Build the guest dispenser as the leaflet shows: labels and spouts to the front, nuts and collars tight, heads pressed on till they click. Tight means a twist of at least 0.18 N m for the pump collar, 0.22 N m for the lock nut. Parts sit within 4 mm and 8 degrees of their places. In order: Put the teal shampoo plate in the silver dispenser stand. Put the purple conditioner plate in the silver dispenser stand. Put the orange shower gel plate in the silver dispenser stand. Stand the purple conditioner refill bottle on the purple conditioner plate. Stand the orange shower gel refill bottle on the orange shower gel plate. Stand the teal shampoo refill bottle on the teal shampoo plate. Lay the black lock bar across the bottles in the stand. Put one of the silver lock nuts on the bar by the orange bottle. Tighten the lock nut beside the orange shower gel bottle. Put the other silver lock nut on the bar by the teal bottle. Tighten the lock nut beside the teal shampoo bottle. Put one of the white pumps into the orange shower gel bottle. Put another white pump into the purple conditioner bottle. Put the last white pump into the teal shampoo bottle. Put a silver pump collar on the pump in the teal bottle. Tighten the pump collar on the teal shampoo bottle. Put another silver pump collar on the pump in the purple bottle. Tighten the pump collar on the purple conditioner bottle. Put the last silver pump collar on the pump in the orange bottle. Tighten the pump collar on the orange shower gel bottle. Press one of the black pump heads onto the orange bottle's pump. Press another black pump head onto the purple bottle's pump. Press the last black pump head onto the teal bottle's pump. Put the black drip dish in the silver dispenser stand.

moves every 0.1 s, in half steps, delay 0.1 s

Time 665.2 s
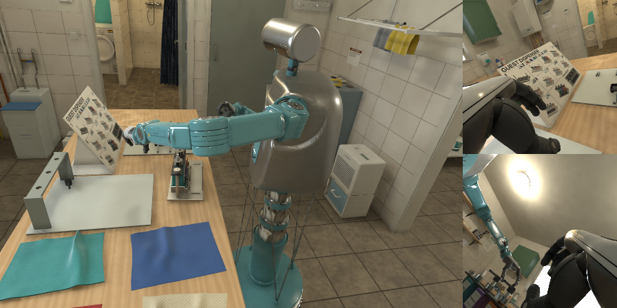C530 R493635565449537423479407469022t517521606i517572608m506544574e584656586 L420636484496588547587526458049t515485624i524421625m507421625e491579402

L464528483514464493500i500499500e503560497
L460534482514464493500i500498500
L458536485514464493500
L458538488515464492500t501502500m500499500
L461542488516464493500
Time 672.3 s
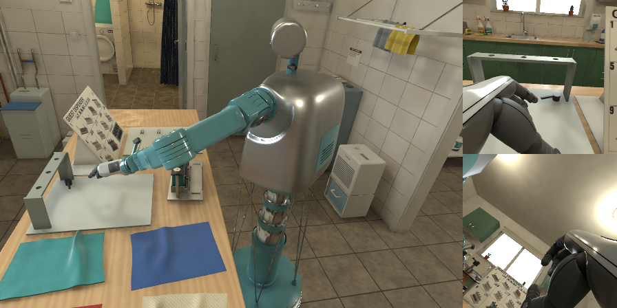C530 R531635593417537459466407484022t517521606i517573608m506544574e619655565 L390664477461571559586505551071t515512623i515396624m506457574e468595412

L502500488500498500500 B500500496
B500500497
hold
hold
L498502499
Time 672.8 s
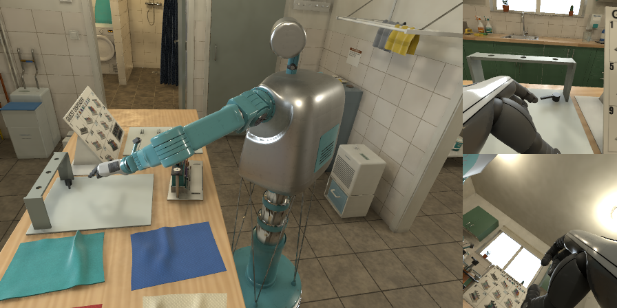C530 R532635593416537460466407484022t517521606i517573608m506544574e620655564 L390664477461571559586505551071t515512623i515396624m506457574e466594412

hold
hold
hold
L488504498t500498501i500502501
L478506495499500502500i500503501
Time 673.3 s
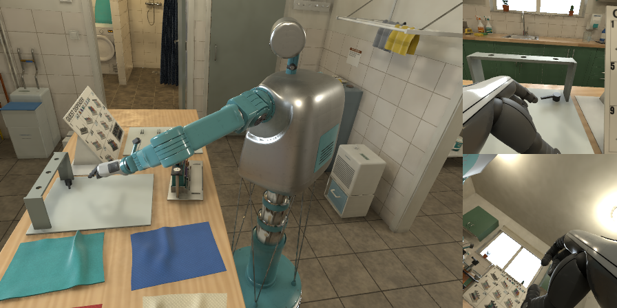C530 R532635593416537460466407484022t517521606i517573608m506544574e620655564 L390664476461571559586505551071t515512623i515396624m506457574e466594412

L468510491500500503500t500494502i500507502m500500498
L462512489t500496501i500504501m500500501
L458514491500500503500t500492500i500508500m500500501
L455512491499498504500t500489500i500510500m500500501
L457514492t500489500i500510500
